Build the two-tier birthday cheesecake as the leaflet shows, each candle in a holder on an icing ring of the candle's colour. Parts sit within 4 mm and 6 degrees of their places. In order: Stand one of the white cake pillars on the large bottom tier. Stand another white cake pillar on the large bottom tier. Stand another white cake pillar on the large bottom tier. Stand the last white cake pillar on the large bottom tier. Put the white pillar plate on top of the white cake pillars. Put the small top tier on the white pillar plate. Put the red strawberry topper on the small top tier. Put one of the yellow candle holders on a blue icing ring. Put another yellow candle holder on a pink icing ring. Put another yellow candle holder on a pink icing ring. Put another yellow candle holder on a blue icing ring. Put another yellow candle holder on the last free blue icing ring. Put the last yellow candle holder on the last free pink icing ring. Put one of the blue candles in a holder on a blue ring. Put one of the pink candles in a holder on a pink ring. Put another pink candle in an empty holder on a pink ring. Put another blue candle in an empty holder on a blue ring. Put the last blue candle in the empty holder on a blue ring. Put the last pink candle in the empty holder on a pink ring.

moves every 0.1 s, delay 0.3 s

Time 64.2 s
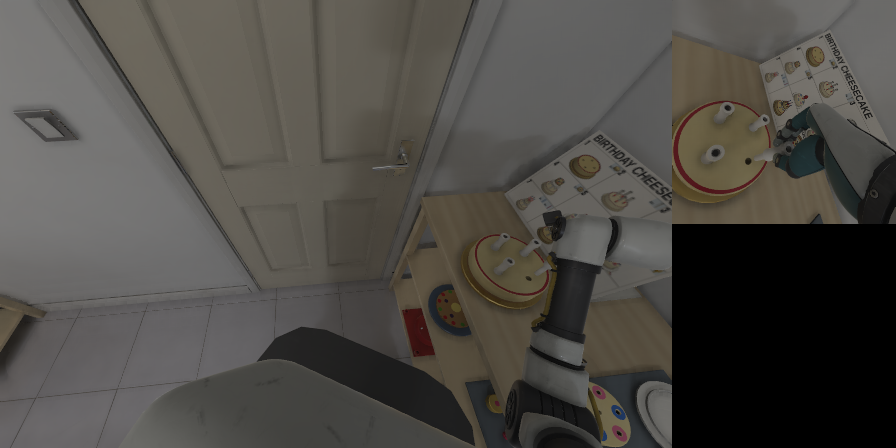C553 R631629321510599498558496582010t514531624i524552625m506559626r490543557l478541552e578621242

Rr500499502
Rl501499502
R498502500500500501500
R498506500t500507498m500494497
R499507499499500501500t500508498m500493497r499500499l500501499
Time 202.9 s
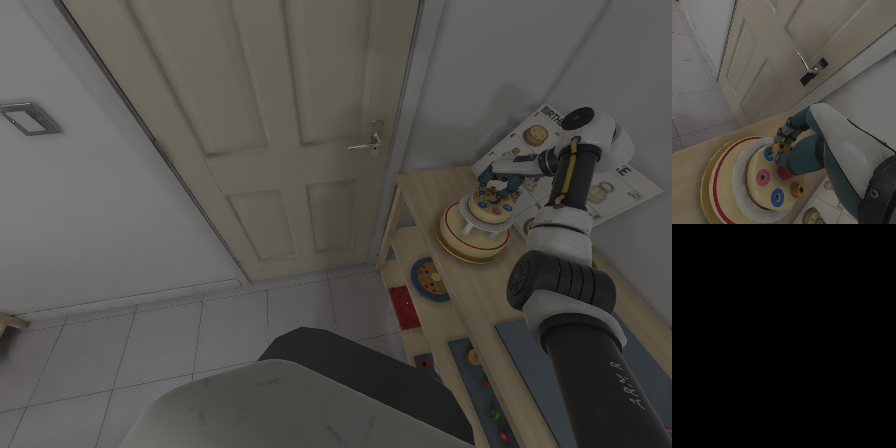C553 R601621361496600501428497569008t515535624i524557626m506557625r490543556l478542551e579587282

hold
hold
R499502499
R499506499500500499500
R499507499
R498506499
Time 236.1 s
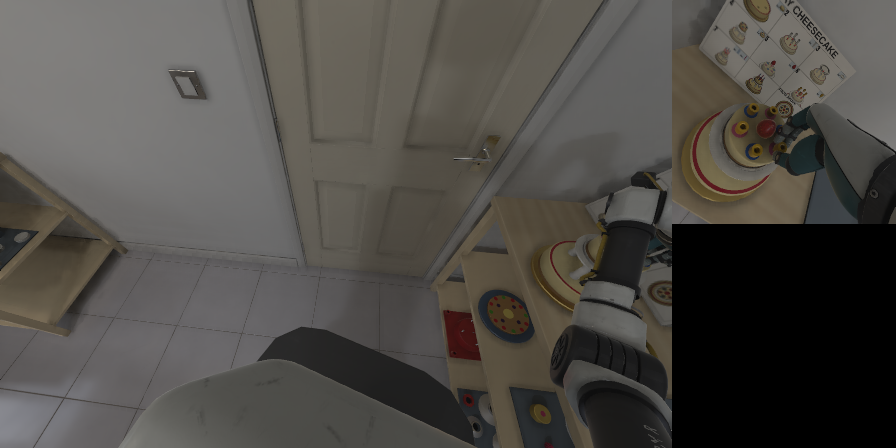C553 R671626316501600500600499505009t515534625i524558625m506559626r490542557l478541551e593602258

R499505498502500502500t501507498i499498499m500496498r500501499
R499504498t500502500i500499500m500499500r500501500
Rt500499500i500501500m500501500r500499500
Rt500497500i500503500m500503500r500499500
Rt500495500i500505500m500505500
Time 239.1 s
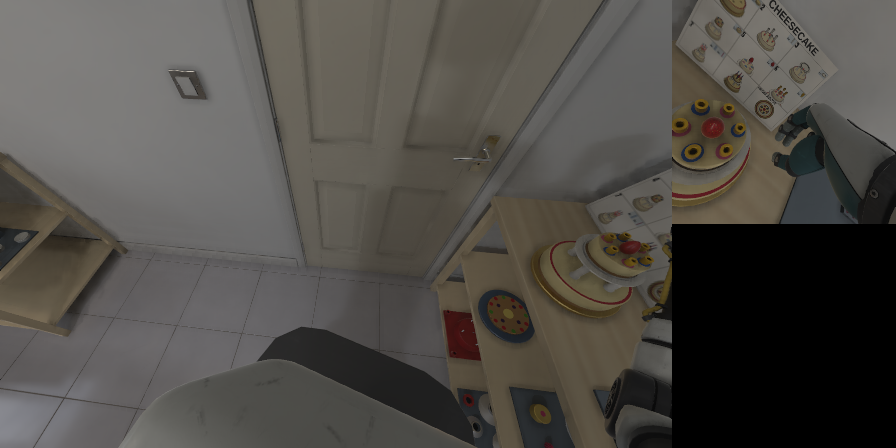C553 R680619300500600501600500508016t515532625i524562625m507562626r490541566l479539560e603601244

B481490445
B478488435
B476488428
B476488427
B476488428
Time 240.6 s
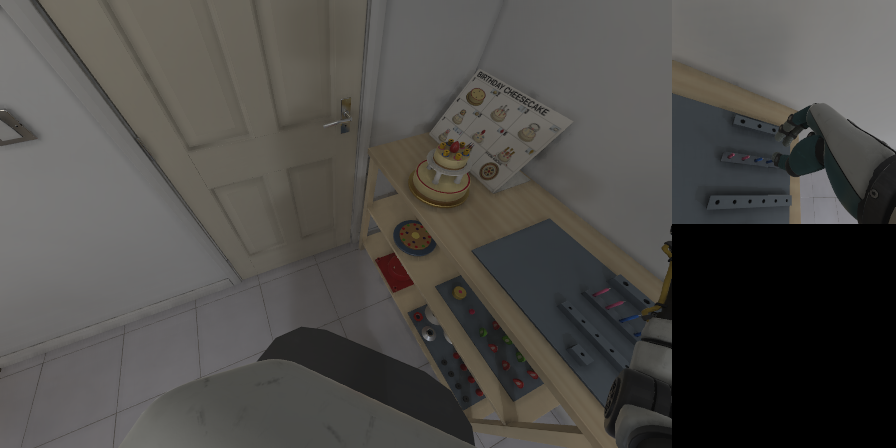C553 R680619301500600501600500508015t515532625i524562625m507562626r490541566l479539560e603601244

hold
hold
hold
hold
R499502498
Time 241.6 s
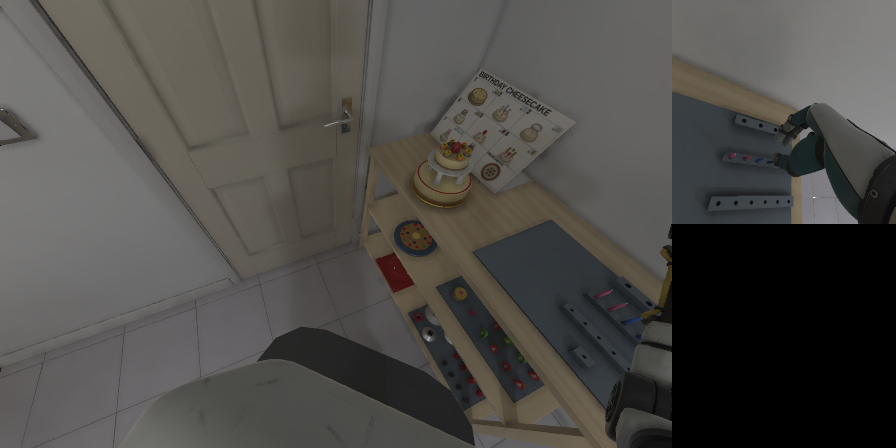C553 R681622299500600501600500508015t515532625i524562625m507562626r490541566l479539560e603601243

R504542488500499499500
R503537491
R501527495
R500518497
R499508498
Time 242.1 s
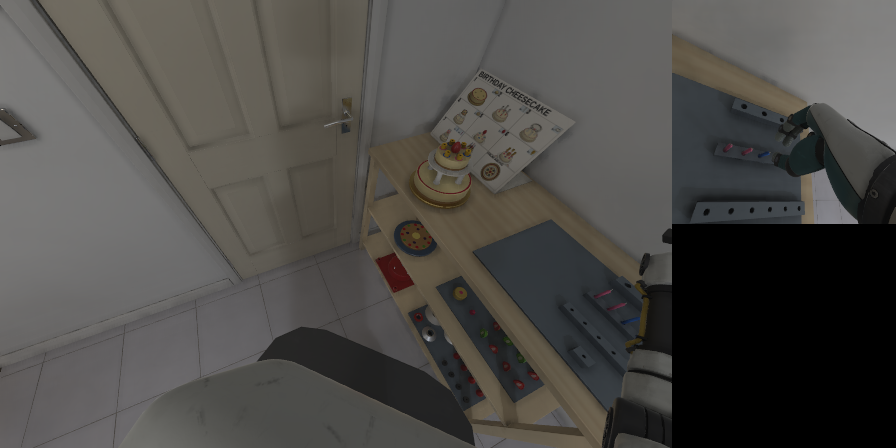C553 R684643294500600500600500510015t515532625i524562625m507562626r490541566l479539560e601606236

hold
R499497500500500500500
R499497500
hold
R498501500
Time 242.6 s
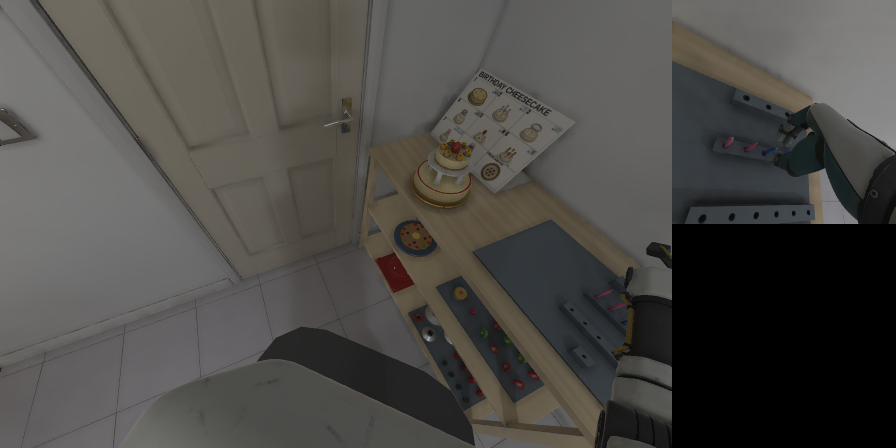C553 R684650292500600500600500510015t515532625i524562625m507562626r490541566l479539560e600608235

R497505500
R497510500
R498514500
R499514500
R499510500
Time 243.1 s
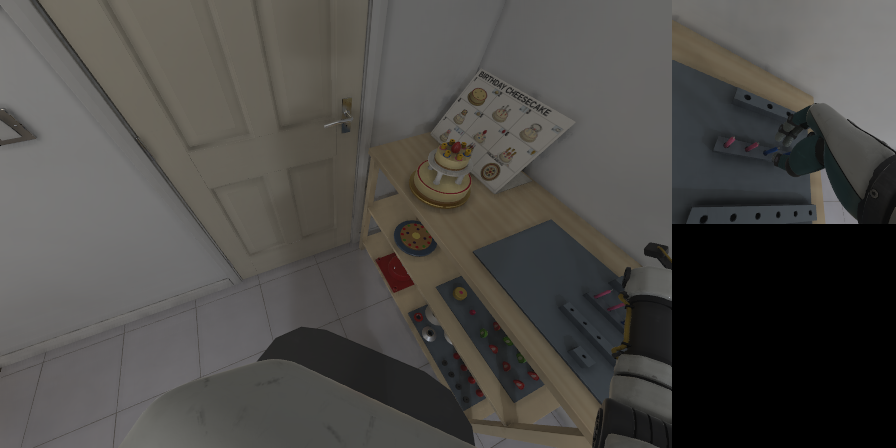C553 R684652293500600500600500510015t515532625i524562625m507562626r490541566l479539560e600608235

R499505500
hold
R499499499
hold
Rt500506500i500495500m500494500
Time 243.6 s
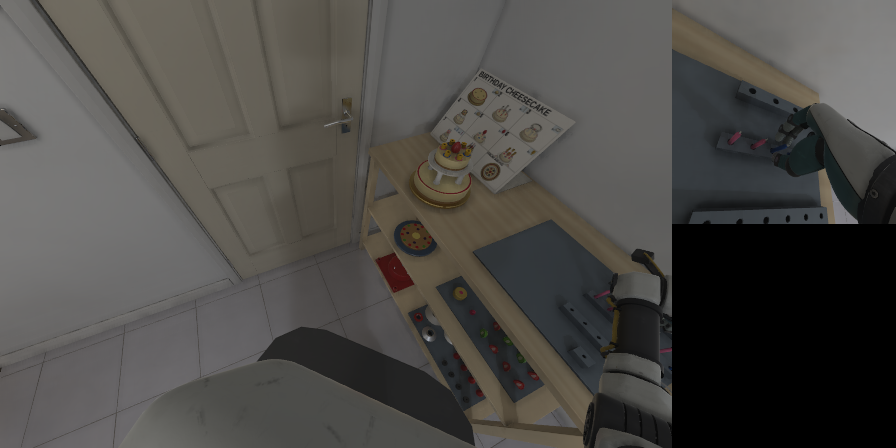C553 R684658293500600500600500510015t515532625i524562625m507562626r490541566l479539560e598609237

hold
Rt500506500i500495500m500494500
Rt500505500i500495500m500494500
Rt500505500i500495500m500494500
Rt499500499i500495500m500499499
R498495500t500504499i499499500m499497499
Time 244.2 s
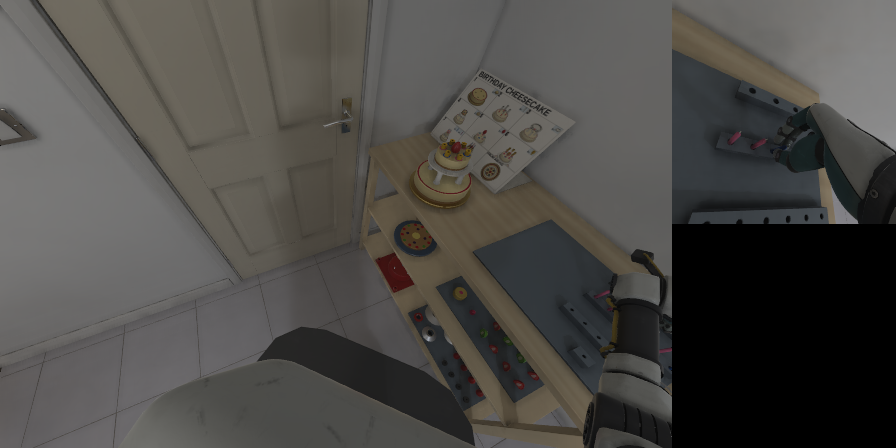C553 R684658293500600500600500510004t515537625i524557625m507556626r490541566l479539560e598609237

R498488500m499497498r500500499l500500499
R499476500
R499463501r500500498
R499452504500502500500
R500445508500504501500
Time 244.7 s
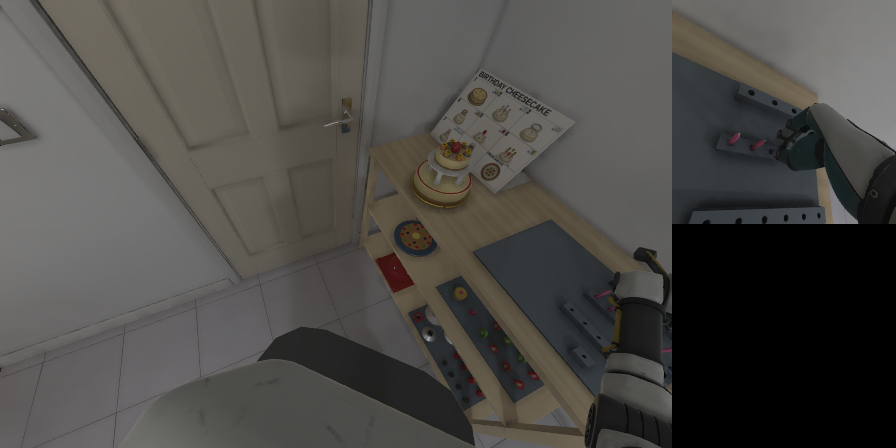C553 R684655293500600500600500510000t516539625i523554626m506554626r490541566l479539559e598609237

R501442512501506501500
R503441513501506501500
R503442513500506501500
R503443513500506501500
R501452512500505501500
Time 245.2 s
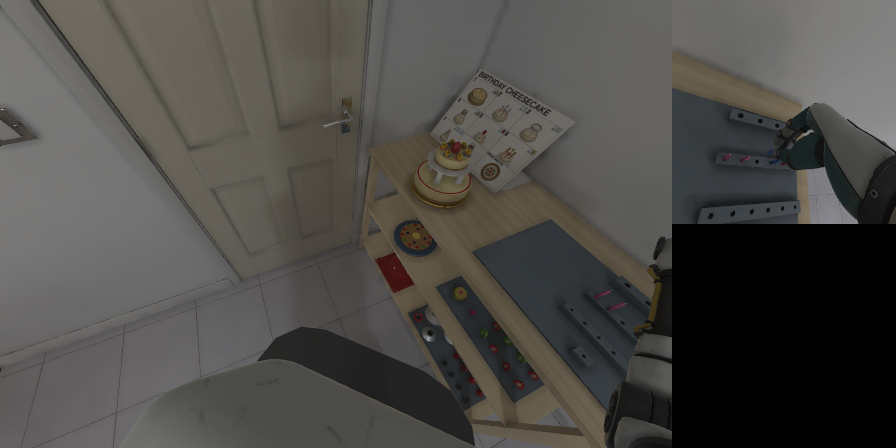C553 R685630297500600501600500503000t516539625i523554626m506554626r490541564l479539559e603603240

R500462509501504501500
R499476504
R499488501500501500500
hold
hold
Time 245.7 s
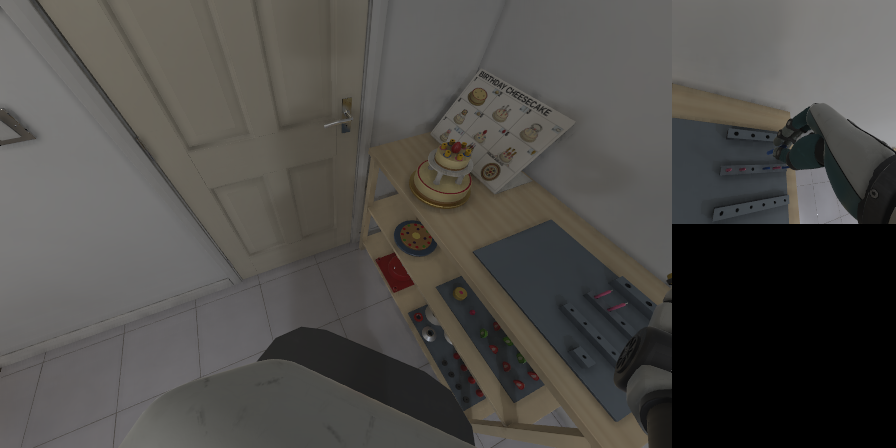C553 R687607303498600502600502494000t516539625i523554626m506554626r490541564l479539559e606590254

hold
B501501503
R498498499 B505503512
B510505526
B516508539
B521512551
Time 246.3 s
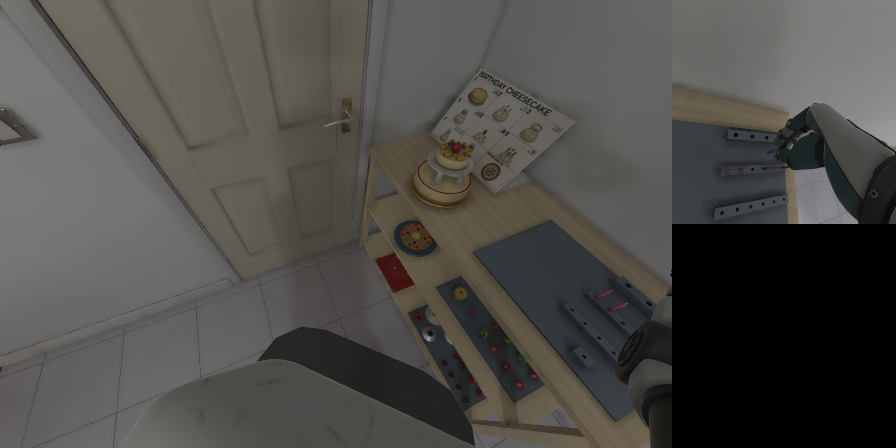C553 R687605303498600502600503494000t516539625i523554626m506554626r490541564l479539559e605588256

B525515561
B527516569
B529517574
R498498498 B530518577
B530518576
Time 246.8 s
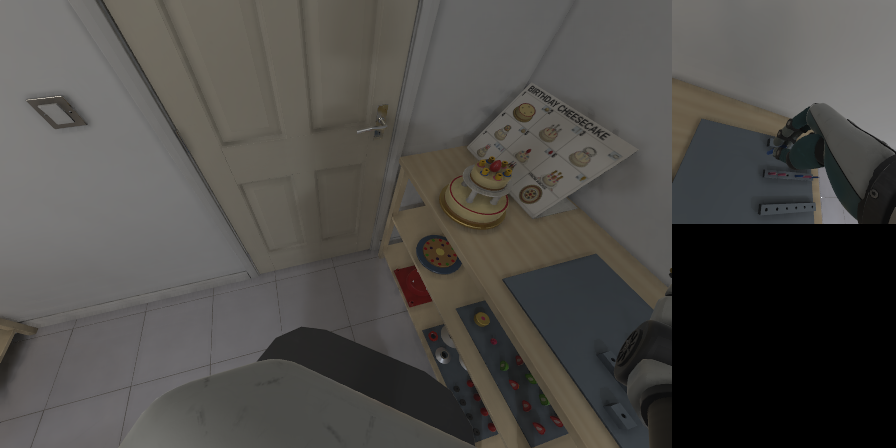C553 R686606304498600502600503494000t516539625i523554626m506554626r490541564l479539559e605588257

B528517573
B526516568
B523514559
B519511548
B514508536
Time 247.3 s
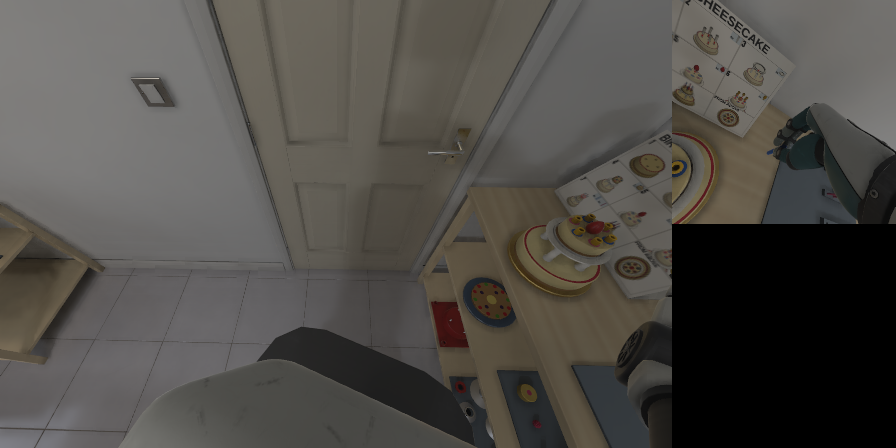C553 R686606303498600502600502494000t516539625i523554626m506554626r490541564l479539559e605588255

B509505523
B504502510
hold
hold
hold
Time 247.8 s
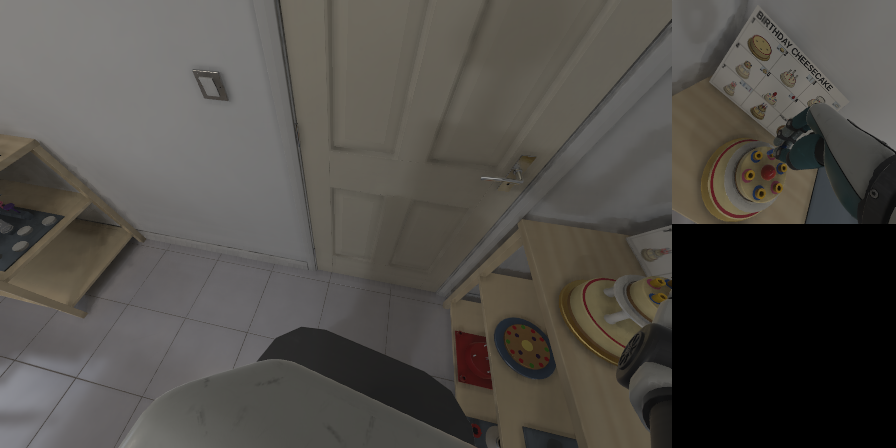C553 R687605302498600502600502494000t516539625i523554626m506554626r490541564l479539559e606588254

hold
hold
R497503500501500498500
R497509499501501497500
R498514498501501497500
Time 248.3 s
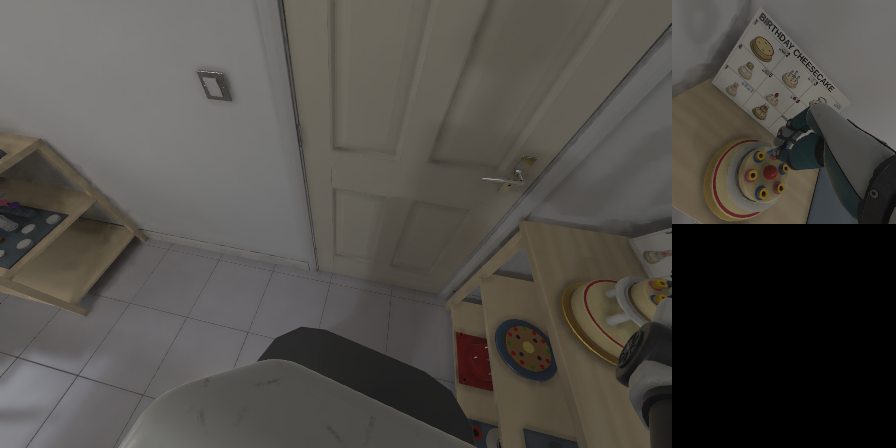C553 R687606303498600502600503494000t516539625i523554626m506554626r490541564l479539559e606588256

R498514499
R498509499
hold
hold
hold
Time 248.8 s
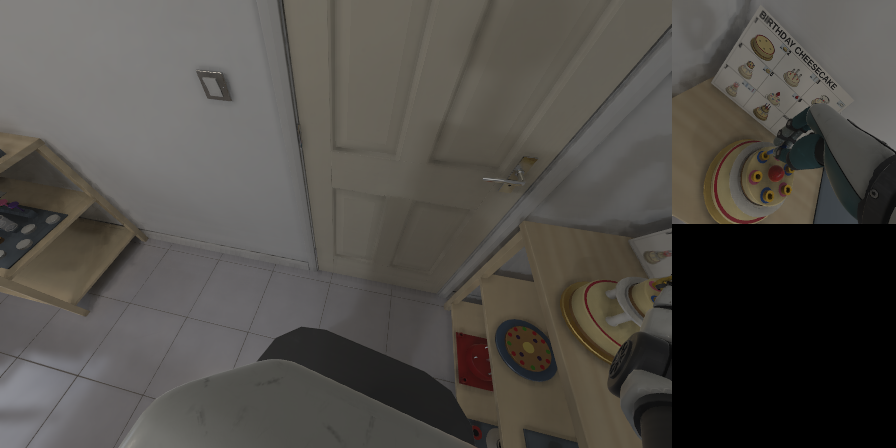C553 R687611303501600503600499493000t516539625i523554626m506554626r490541564l479539559e604593253

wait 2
R499499498499500499500
R499501498
R498504499499500499500
R498505499
R498506499
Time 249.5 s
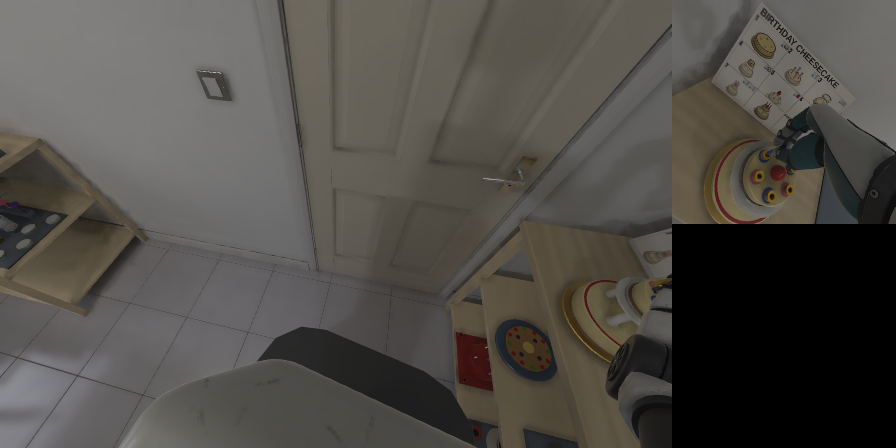C553 R687612303502600503600499493000t516539625i523554626m506554626r490541564l479539559e604593253

R498505499
R498502499
R498499499
hold
hold
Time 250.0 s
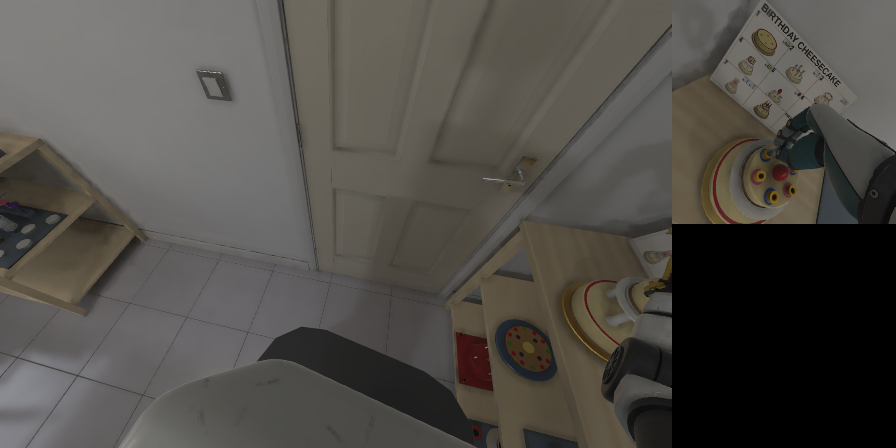C553 R687616303502600502600498493000t516539625i523554626m506554626r490541564l479539559e603595252

hold
R498501499501500502500
R498503499502500504500t499502499m500498499
R498503499t500501500m500499500
R498501499501500501500t500499500i500501500m500501500
R498502499t500497500i500502500m500503500
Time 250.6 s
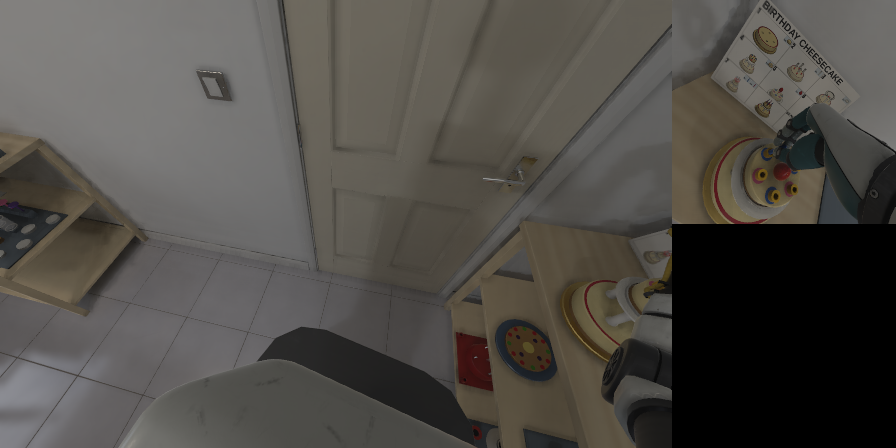C553 R686617303500600503600500493000t516539625i523554626m506554626r490541564l479539559e604595252

R499501499t500499500i500501500m500501500
R499501499t500498500i500502500m500503500
Rt500493500i500507500m500507500r500500501
R498498499t499493500l500500501
R498495499t499495499m500504499
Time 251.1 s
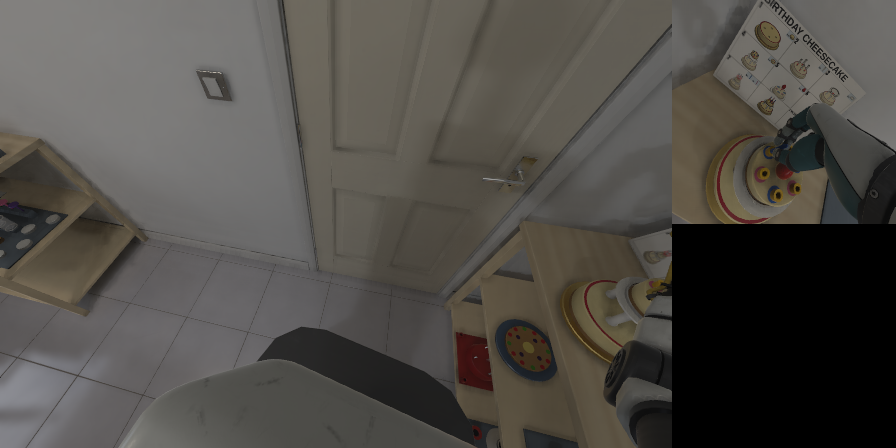C553 R686619302498600504600502493003t516537625i523555626m506556626r490541564l479539559e604595251

R498489499r500500501
R499482499
R500471498
R501465494
R503470483
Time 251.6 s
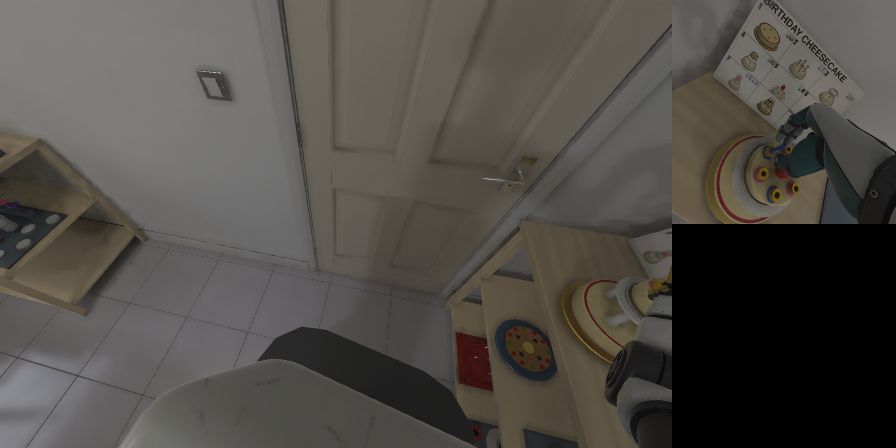C553 R686617302498600504600502493016t515531624i523562626m506562625r490541566l478539560e604595251

R505483474499501500500
R506493471
R506498474499500500500
R503499483
hold
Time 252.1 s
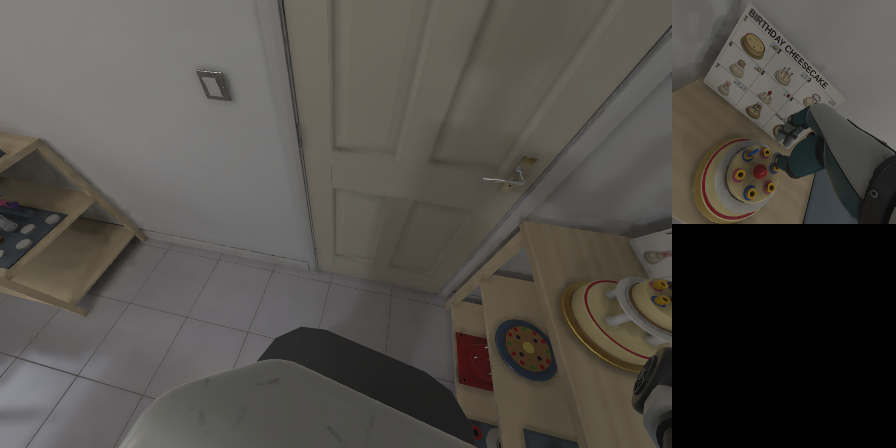C553 R689605295499600503600502493016t515531624i523562626m506562625r490541566l478539560e608591248

hold
hold
hold
hold
B501500493
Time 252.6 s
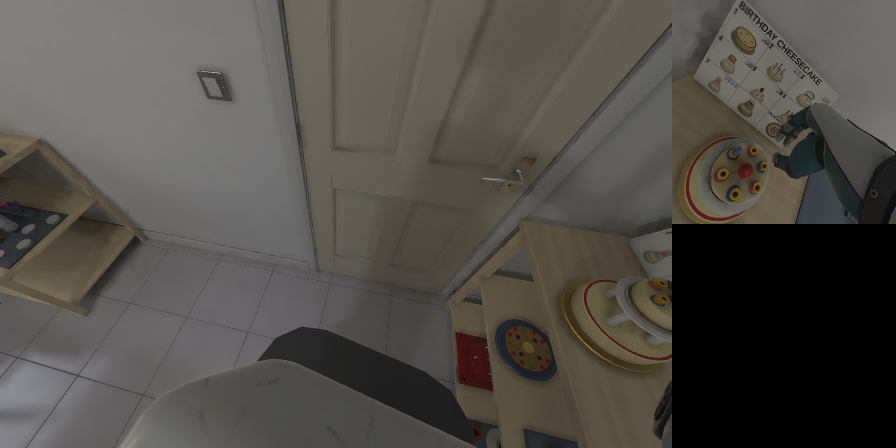C553 R690605290499600503600501493016t515531624i523562626m506562625r490541566l478539560e611591242

B502501481
B504502467
B506503455
B507503444
B508503436
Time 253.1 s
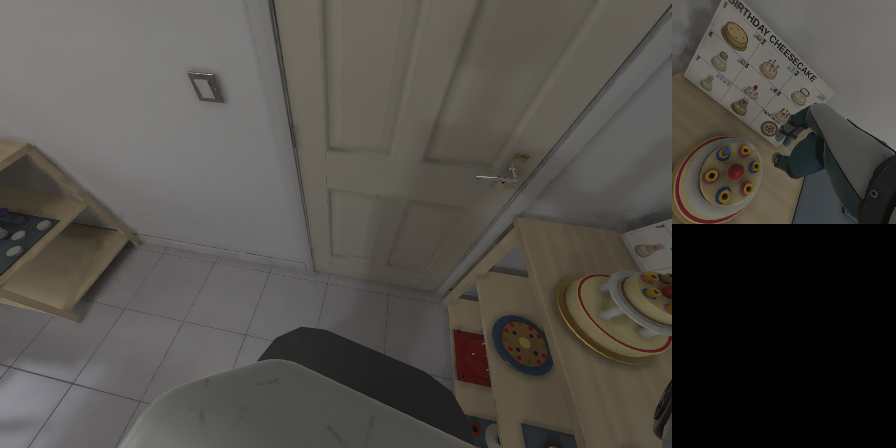C553 R690605290499600503600502493016t515531624i523562626m506562625r490541566l478539560e610591243

B509503429
B510503424
B509504424
B509504426
B509503430
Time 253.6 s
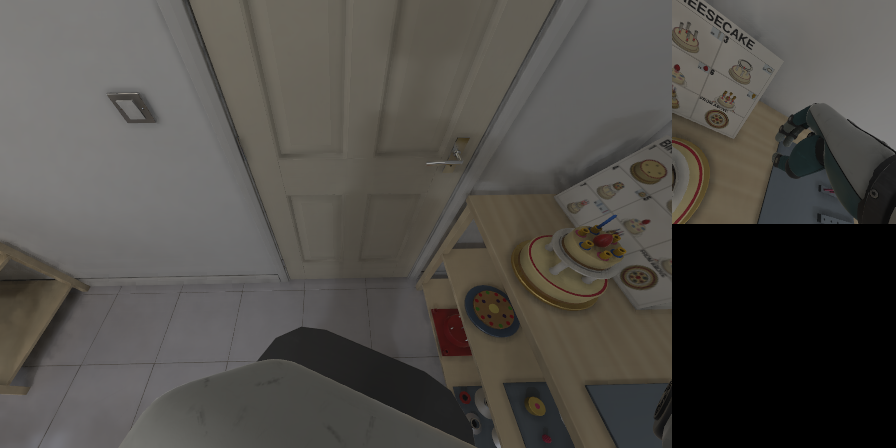C553 R690605290499600503600502493016t515531624i523562626m506562625r490541566l478539560e610591245

B508503436
B507503446
B505502457
B504501470
B502501483
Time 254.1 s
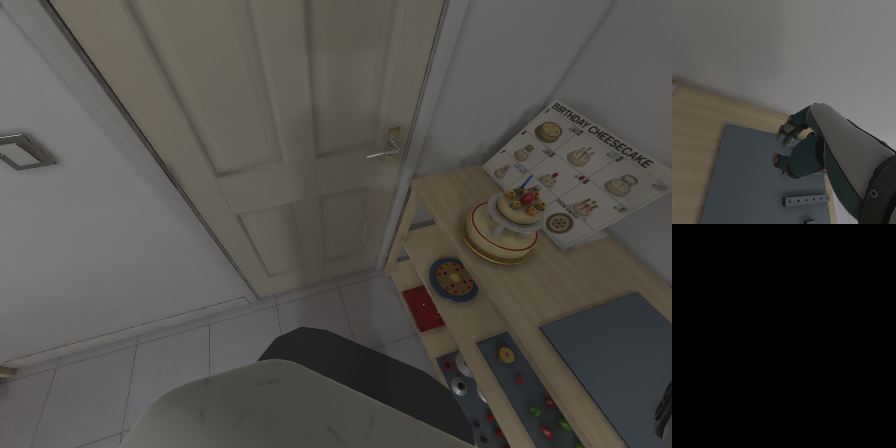C553 R690605290499600503600502493016t515531624i523562626m506562625r490541566l478539560e610591244

hold
hold
hold
hold
R499502497
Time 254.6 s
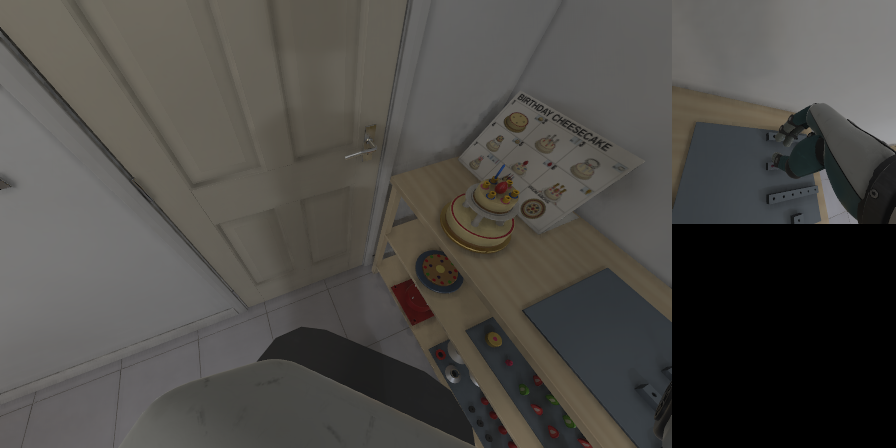C553 R690605290499600503600502493016t515531624i523562626m506562625r490541566l478539560e611591242

R500507493
R501516487
R502524482500501500500
R504532476499501499500
R505538473
R505542471499501500500
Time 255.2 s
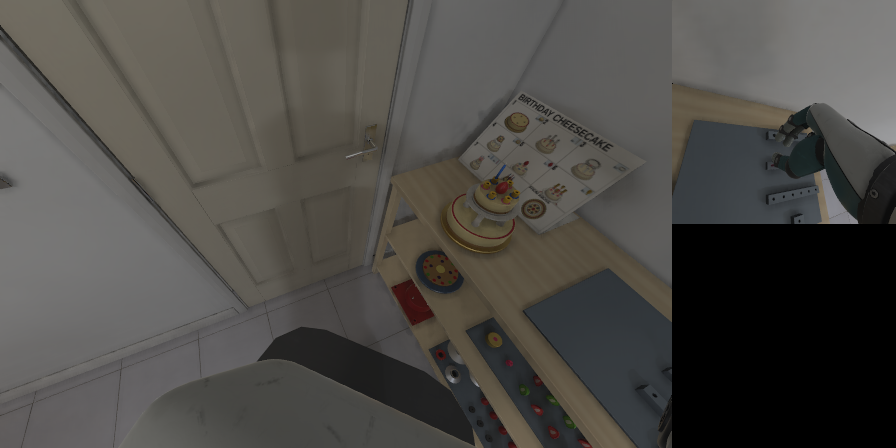C553 R691609287499600503600502493016t515531624i523562626m506562625r490541566l478539560e611593238

R504540472
R503541472499501499500
R503540473
R503537477
R504531481500501500500
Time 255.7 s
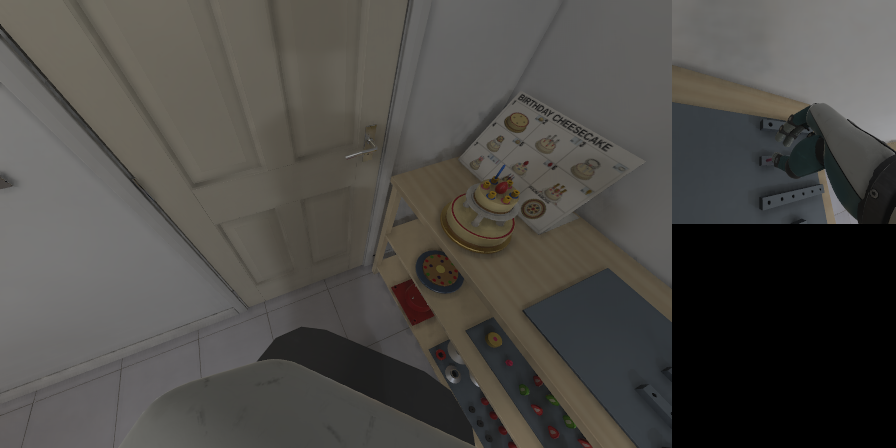C553 R694629274499600501600501491016t515531624i523562626m506562625r490541566l478539560e611598222

R503524488
R501516494
R499507498
hold
hold
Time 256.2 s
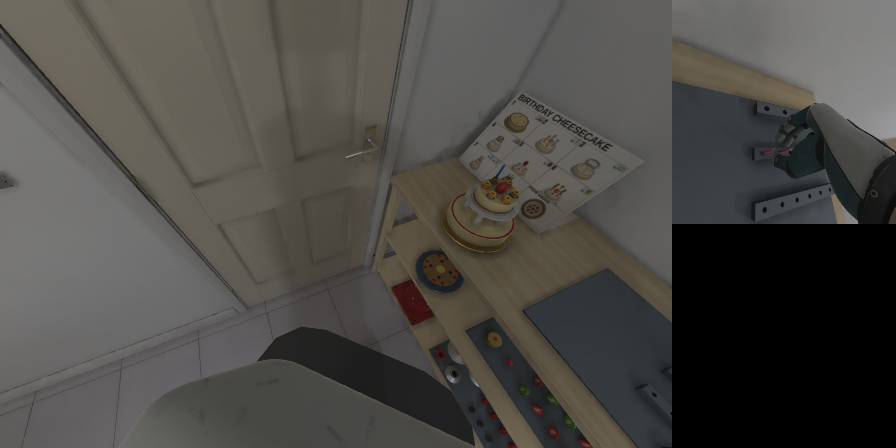C553 R696648264500600500599500490016t515531624i523562626m506562625r490541566l478539560e608601214

hold
R499502500
R499507500
R499511500
R499513500
R499511500
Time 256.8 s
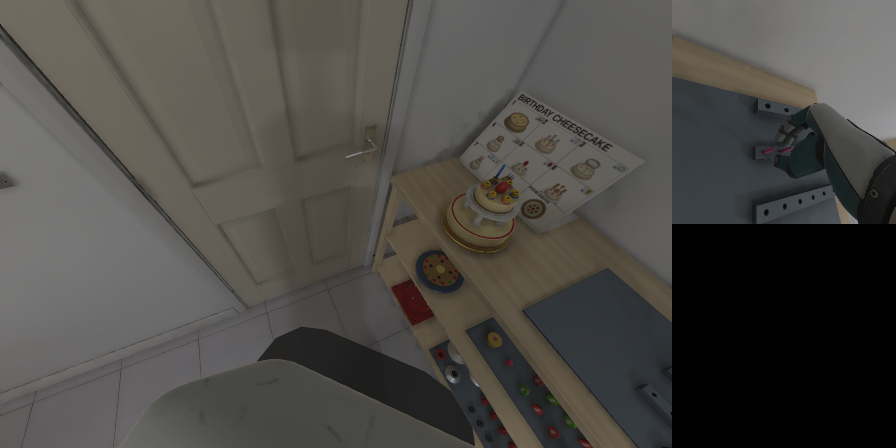C553 R697651263500600500599500490016t515531624i523562626m506562625r490541566l478539560e608602214

R498508499
R499502499
hold
R499498500
Rt500504500i501495500m500496500
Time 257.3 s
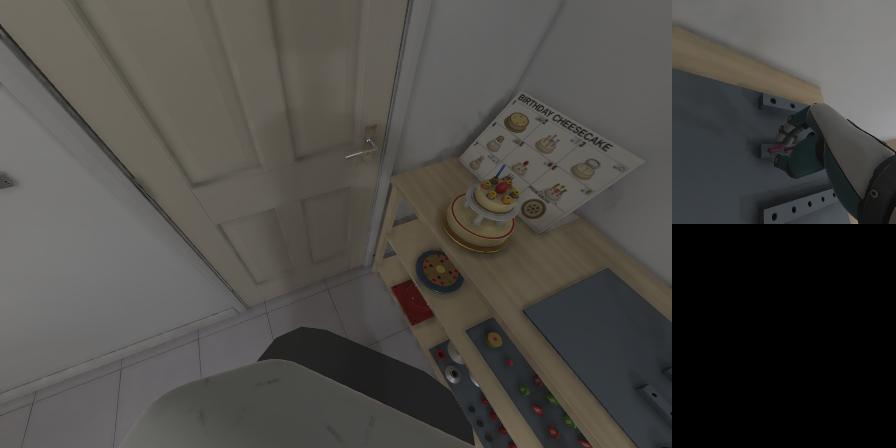C553 R697657263500600500599500490016t515531624i523562626m506562625r490541566l478539560e606604217

hold
Rt500504500i500494500m500495500
Rt500504500i500494500m500495500
Ri500494500m500495500
Rt500504500i500494499m500495500
